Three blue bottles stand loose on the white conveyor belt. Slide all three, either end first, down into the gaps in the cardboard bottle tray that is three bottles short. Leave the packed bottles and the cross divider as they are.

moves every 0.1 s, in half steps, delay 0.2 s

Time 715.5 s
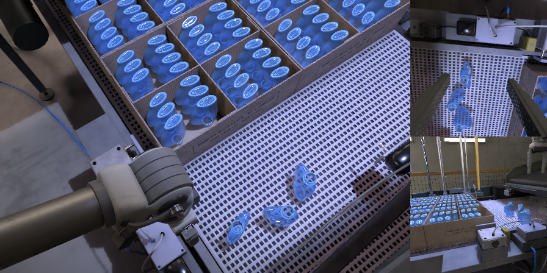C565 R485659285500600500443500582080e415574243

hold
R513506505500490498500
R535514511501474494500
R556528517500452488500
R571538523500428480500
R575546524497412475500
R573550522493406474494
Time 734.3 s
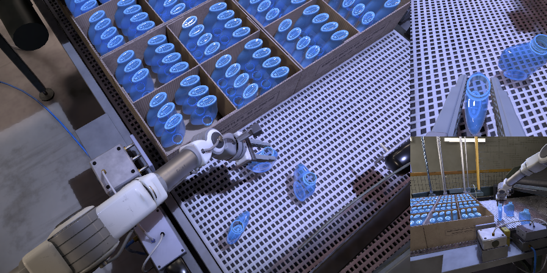C565 R543724343570569519527500404030e449643274

R495476503500500500493
R486448508
R473416515500498500500
R461396525
R444386538498494500500e477418494
R430392548498492502500
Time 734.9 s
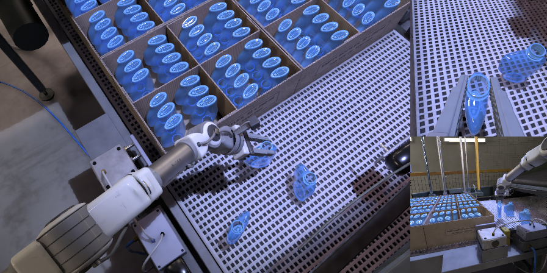C565 R539711345570569520528500404030e446629273

R421402554500490502500
R411412563500488500500
R404430569500488500500
R398448575500488500500
R394468576500486500500
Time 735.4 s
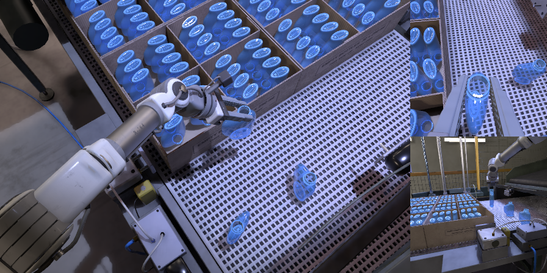C565 R519684360568569526536499407030e437612275

R390482577500486500500e462492529
R386494574500486500500e463500534
R387504572500486500500e460506537
R384510578500486500500e455514544
R388518577500490500500e454524548
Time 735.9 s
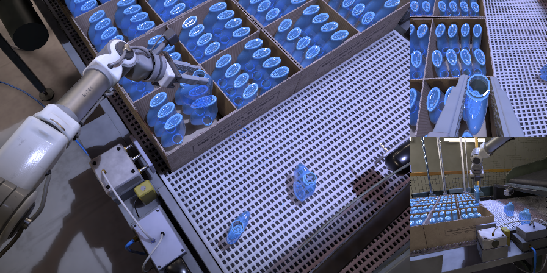C565 R490678381564569534548499412030e426609283

R397518570500492500500
R405516563500492500500
R426512549502494500500
R445508534502496500500
R470504517
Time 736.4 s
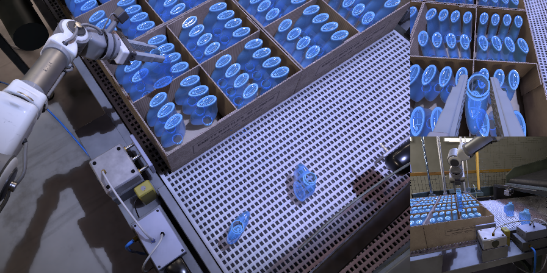C565 R462682400561569539555499417030e414616296

R491502506
hold
hold
R499522494
R498546489
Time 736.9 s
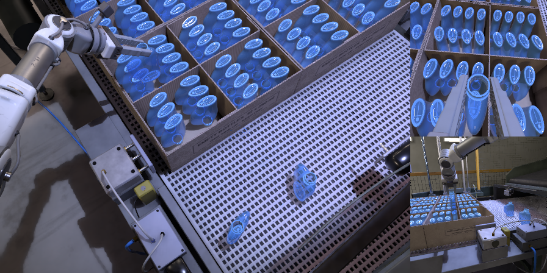C565 R457683404560569540556499417030e412618297

R499570494
R498584500
R500594502
R502588502e503556517
R501580504
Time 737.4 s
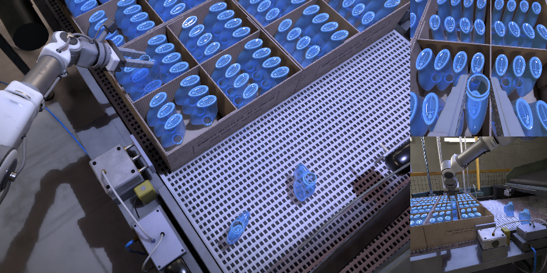C565 R457702402560569540556499417030e412625300

R501570504
R500550502
R500538498
R500528498
R498524498
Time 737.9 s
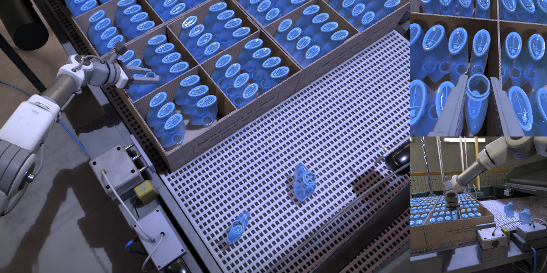C565 R457718403560569540556499417030e411636303

R500518498
R500514498
R500508498
R500504500498500500514
R500502500498500500504
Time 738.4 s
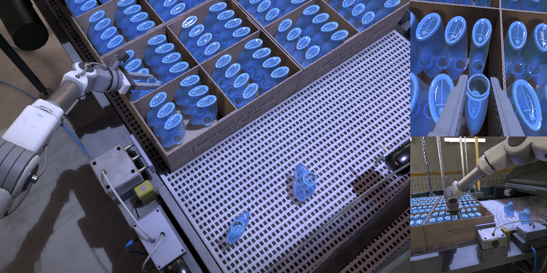C565 R457723403560569540556500417030e411639304

R498502500500500500500
R500500498
hold
hold
hold
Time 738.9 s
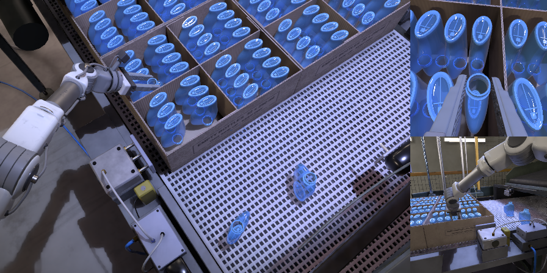C565 R457723402560569540556499417034e411639304

hold
hold
hold
R500484500
R501466496500500500506
R508448479
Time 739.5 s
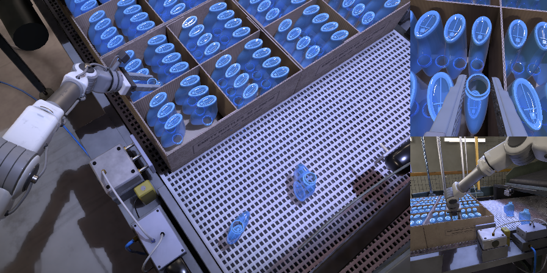C565 R457722402560569540556499417034e411638304

R520440457500498502508
R541446424497498504500e544404447
R552462396495496505508e553402433
R559478381495496507500e551408424
R562486373495494507504e545418421
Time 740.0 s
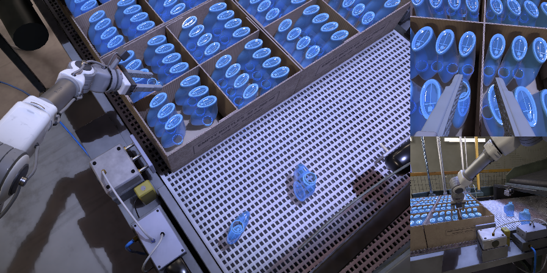C565 R463710390559570540557499418050e419617293

R560492373495494507500e539430420
R559494373492494509500e536442419
R562496373492492509500
R564498378492492509500
R562500377492494509500
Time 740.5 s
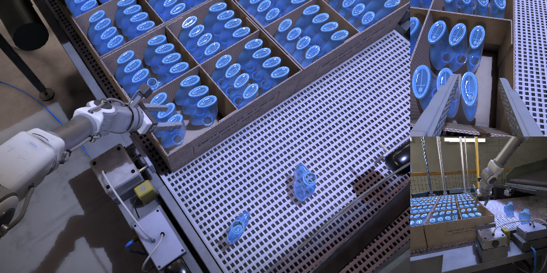C565 R480706353551576540563499422056e429598271

R560500377492494509500
R559500383492492509500e516474438
R560500389492494509500e523482433
R558500387493494507500e542496406
R555502380493494505500e559508373
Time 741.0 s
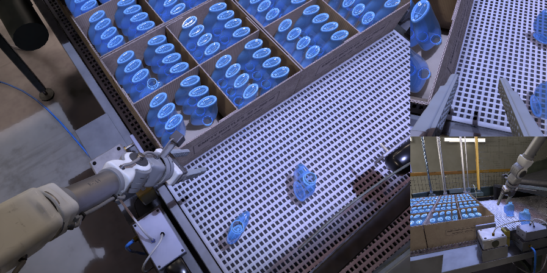C565 R494705324543582538567499426056e434590252

R555504378495494505500e559522358
R556506384495494505500e554536355
R546506405e539538379
R533506431498496502500e521528419
R520506461e510518459
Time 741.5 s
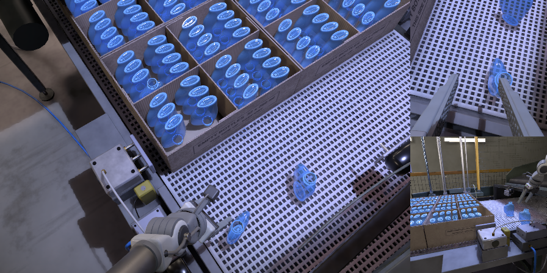C565 R510706290537586536571499429056e447596218

Re503508484
hold
R500500500
hold
R504510503
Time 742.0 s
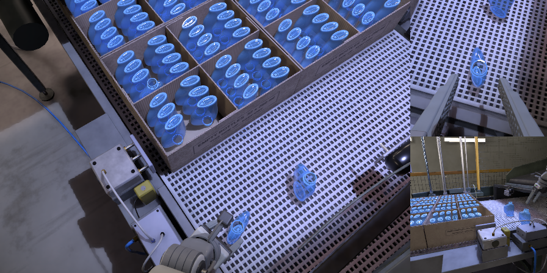C565 R512707285536586536572499430056e448599212

R508528510
R515544515
R523550519500498500500
R523550519
R519544518
R512532514
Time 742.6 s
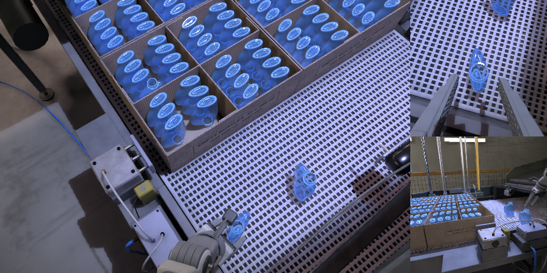C565 R517718289535587536572499431056e454607217

R508524510
R507516507
R505510505
R502506500
hold
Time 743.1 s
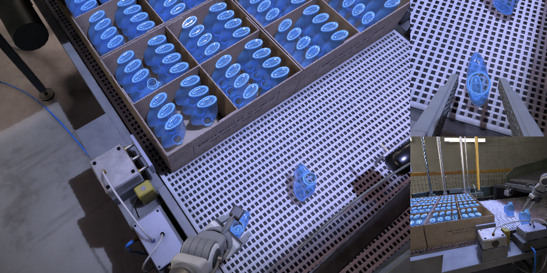C565 R519724292535586536572499431056e457612221

hold
R500498500500500500467
hold
R500500500
hold
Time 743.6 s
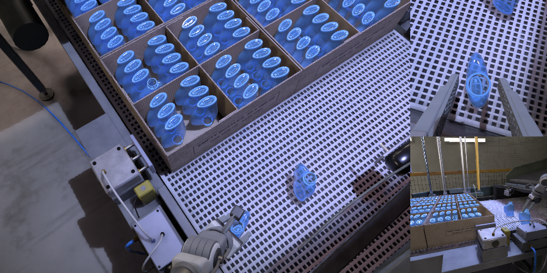C565 R519724292535586536572499431040e457612221

hold
hold
R499480508
R494454519500500500490
R488426543500502500500
R483412568500506500500
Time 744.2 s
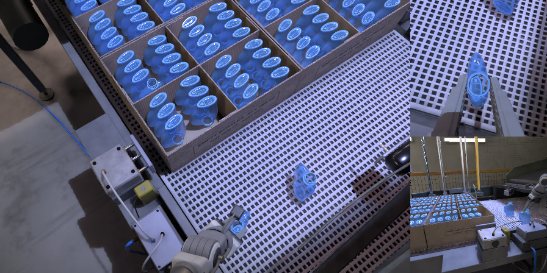C565 R519721293535586536572499431030e456610221

R477408589500510500500
R473412601500512500500
R470424606500514500500
R469436612500518500500
R468446616500518500500
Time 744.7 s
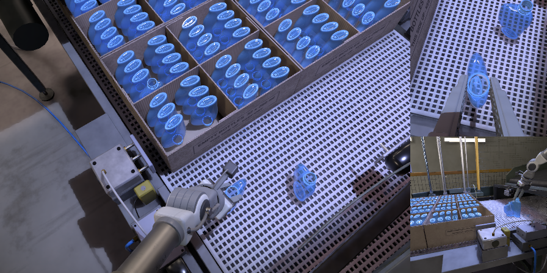C565 R513697317538586532565499424029e449600235

R469452620500518500500
R471462621500518498500
R471472623500518498500
R469478622500516498500
R470486614500512498500
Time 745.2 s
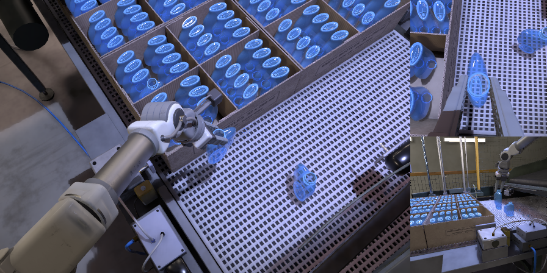C565 R505686346543587526553499415029e442605261

R475494589502508498500
R483500560
R494502529
R498502512500500500500
hold
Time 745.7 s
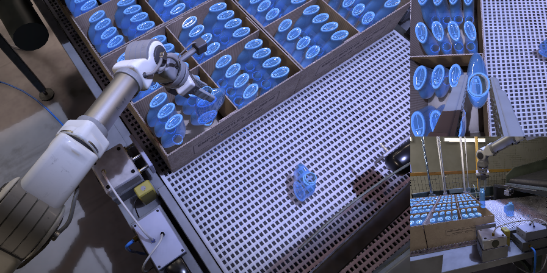C565 R499684370545586522546499411029e436618280

hold
R498522498500506500500
R496544497500510500500
R496570499500508500500
R500584498e511536508
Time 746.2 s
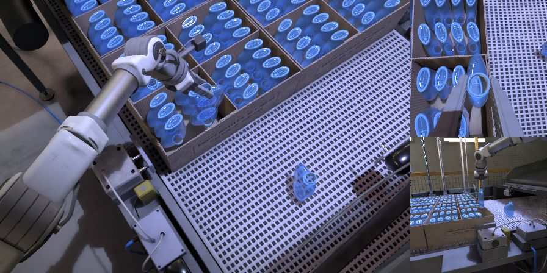C565 R499688370546586521542499409029e435620281

R502592500e513544507
R502590498
R500580500
R500564500
R500548500
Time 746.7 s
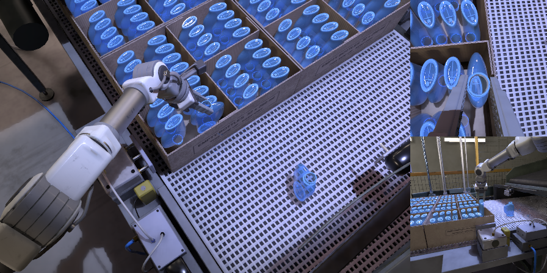C565 R499711370546586520541499409029e437630284

R500536500
R498526500
R498520500
R498516500
R500516500
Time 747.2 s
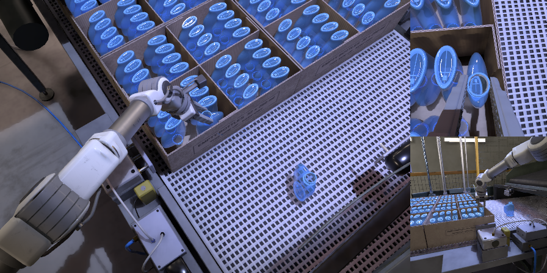C565 R499721370546586520541499409029e437636286

R500510500
R500504500500500500515
R500500500500500500505
R500500500
hold
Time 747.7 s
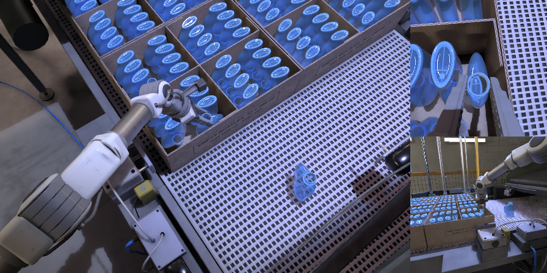C565 R499723370546586520541499409038e437637286

hold
hold
R500486498
R503468496
R515448486500500498505
R529442473501500496514
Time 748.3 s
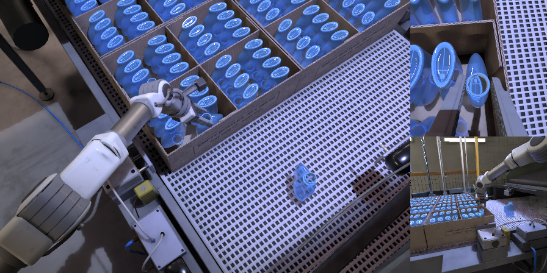C565 R499720370546586520541499409034e438635285

R559448448503498493500
R583464426507494487508e539446432
R598482411510492481500
R594494410512490478500
R594500412513490476500
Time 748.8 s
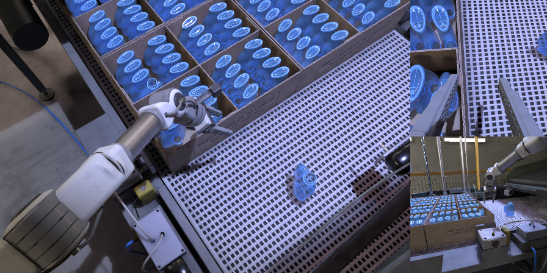C565 R518709351555579527545499411056e444621272

R591498415512492478500e511476465
R581504424512492482500
R574508432509492483500e539514442
R570508440509494485500e559538411
R577504435511494486500e564552396
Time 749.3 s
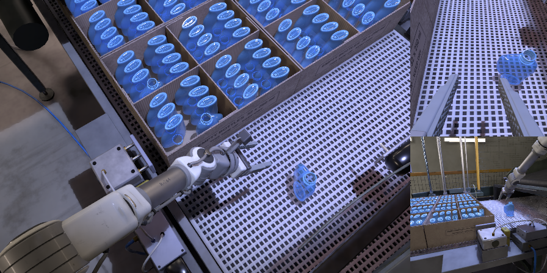C565 R540710330566564539552499414056e450617259

R580506430511494484500
R568510442508494487500
R549512458506496491500
R524508482
R510504492
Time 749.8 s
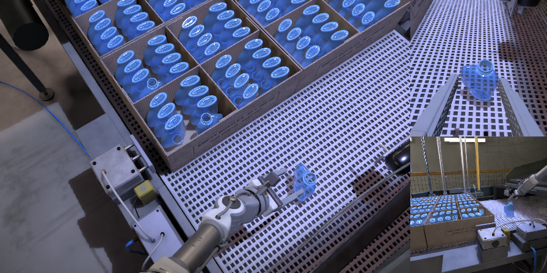C565 R556713315570554546555499417056e462631237

hold
hold
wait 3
R500500502
hold
R500500502
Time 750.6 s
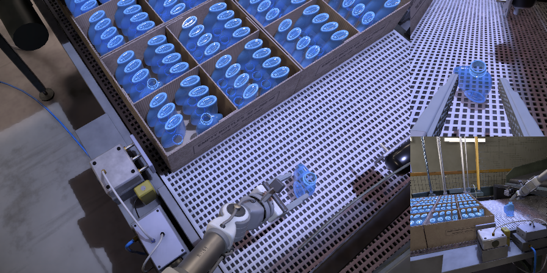C565 R557713315570554546555499417056e463632235

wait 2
R511510508
R525520517
R536532525
R542534526500498500500
R540534526
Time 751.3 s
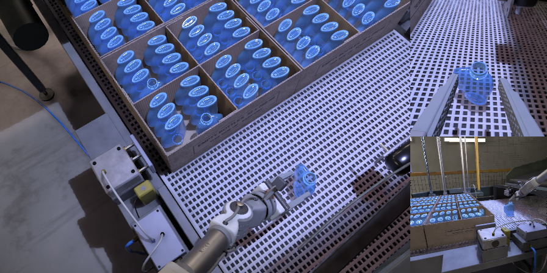C565 R561717318570554546555499417056e463638242

R533526520
R526518515
R518510512
R510506510
R507504507
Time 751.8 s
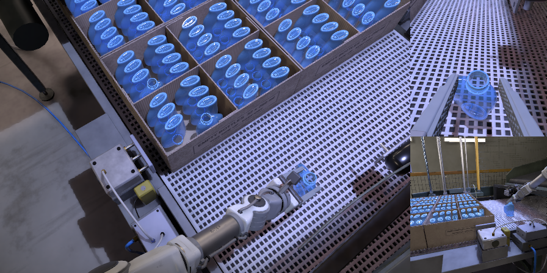C565 R570723323570554547556499417056e459651256

hold
hold
hold
R500500500500500500466
hold
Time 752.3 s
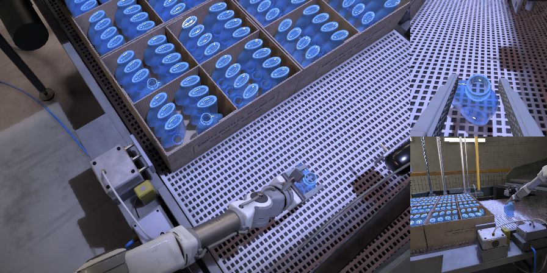C565 R570724324570554547556499417056e458653259

hold
hold
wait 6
R500500498
hold
hold
